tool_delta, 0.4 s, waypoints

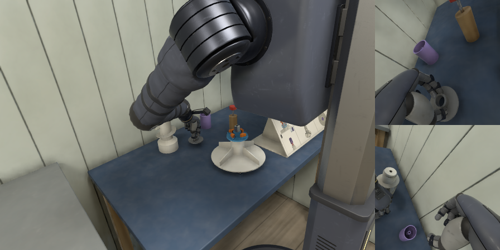R 68 265 1122, 0 100 0, -97 0 25, 16, tips 15 25 124, 15 70 125, 6 43 74, -10 40 66, -22 39 60. L -22 548 979, 0 100 0, -28 0 -96, 24, tips 15 -28 124, 24 -67 125, 6 -66 125, -10 -40 63, -21 -39 57. Base. Camera 587, -5 44 90, 99 11 0

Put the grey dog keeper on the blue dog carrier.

R500500500500500500501t500499500i500500500m500500500r500501499l500500500 L544524421500501509485t501487496i499507498m499507497r500500496l500500497 B500500500
